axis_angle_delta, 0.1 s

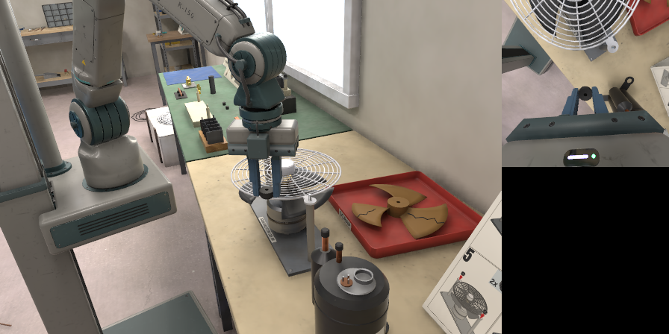R 253 -447 222, -1 0 -100, 74 -67 0, 24. Camera -35 -970 560, 40 80 -44, 87 -48 -8

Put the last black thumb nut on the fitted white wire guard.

position: 4.3 0.5 0.3; rotation: 0.01 -0.01 1.00 28.0; gripper: 1.4
